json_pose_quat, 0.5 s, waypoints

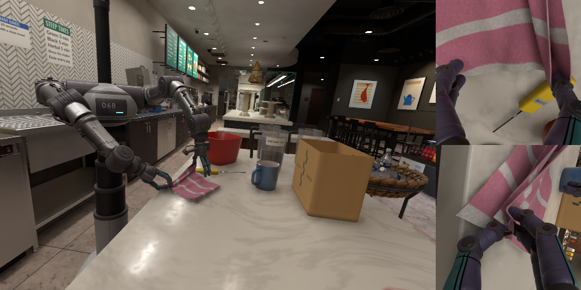R 438 101 889, 23 80 -55, 17 53 83, 0, tips 0 -3 96, 8 5 98, -8 2 99. L 435 224 923, -6 14 -99, -100 1 6, 74, tips 0 42 97, 8 -43 97, -8 -43 97. Camera 1007 -164 1176, -76 61 -22, 61 79 8
{"right": {"position": [0.438, 0.101, 0.889], "rotation": [0.064, 0.130, 0.872, 0.468], "gripper": 0.000, "thumb": [0.000, -0.003, 0.096], "index": [0.008, 0.005, 0.098], "middle": [-0.008, 0.002, 0.099]}, "left": {"position": [0.435, 0.224, 0.923], "rotation": [0.028, -0.700, 0.711, 0.069], "gripper": 0.074, "thumb": [0.000, 0.042, 0.097], "index": [0.008, -0.043, 0.097], "middle": [-0.008, -0.043, 0.097]}}

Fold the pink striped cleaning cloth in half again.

{"right": {"position": [0.439, 0.097, 0.888], "rotation": [0.066, 0.130, 0.873, 0.465], "thumb": [0.000, 0.013, 0.086], "index": [0.008, -0.013, 0.089], "middle": [-0.008, -0.015, 0.089]}, "left": {"position": [0.436, 0.227, 0.907], "rotation": [0.023, -0.701, 0.710, 0.062], "gripper": 0.082, "thumb": [0.000, 0.050, 0.094]}}
